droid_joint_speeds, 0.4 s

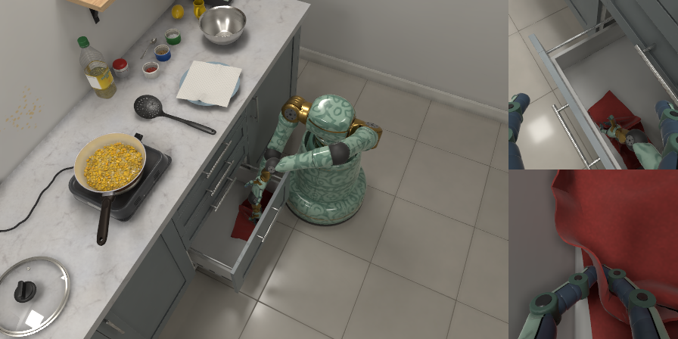R joints 39 14 -19 32 74 -29 49, 458 -186 204, 44 35 -83, 6 -93 -36, 0, tips 0 -1 97, 0 5 99. L joints 144 -9 -122 78 -79 39 -36, 534 -170 685, 49 -34 -80, -57 -82 0, 83, tips 0 48 97, 0 -48 97. Torso joints 21. Camera 1258 266 2193, -47 -27 -84, -45 89 -3

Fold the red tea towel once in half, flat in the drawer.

[-0.09, 0.17, -0.36, 0.40, -0.41, 0.10, 0.83, 1.00, 0.000, 0.000, 0.000, 0.000, 0.000, 0.000, 0.00, 0.00, 0.00, 0.00, 0.00, 0.00, 0.00, 0.00, 0.000, 0.000, 0.000, 0.000, 0.000, 0.000, 0.000]
